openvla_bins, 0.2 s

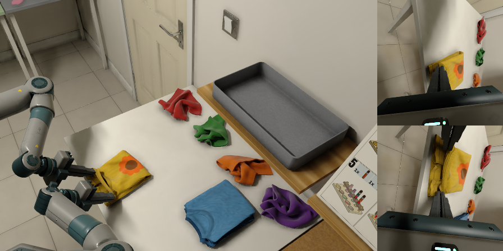R -293 267 1230, 52 14 84, 55 -81 -20, 2. L -385 186 1307, 60 21 77, 54 -82 -20, 3. Base. Camera 1115, 0 -69 -73

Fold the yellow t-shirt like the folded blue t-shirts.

127 131 129 128 128 128 0 127 130 129 128 128 128 0 128 128 128
